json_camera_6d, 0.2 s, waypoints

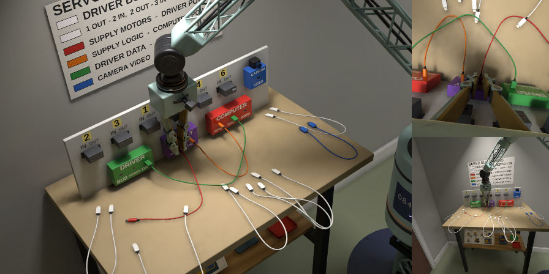R -86 24 1751, 3 73 68, -81 42 -41, 17. Base. Camera 1198, -8 -77 -64
{"arm": {"position": [-0.086, 0.024, 1.751], "rotation": [0.591, 0.535, -0.604, -0.806, 0.423, -0.414], "gripper": 0.017}, "base": [0.000, 0.000, 0.000]}

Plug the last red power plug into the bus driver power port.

{"arm": {"position": [-0.082, 0.015, 1.729], "rotation": [0.598, 0.531, -0.600, -0.801, 0.427, -0.420], "gripper": 0.042}, "base": [0.000, 0.000, 0.000]}
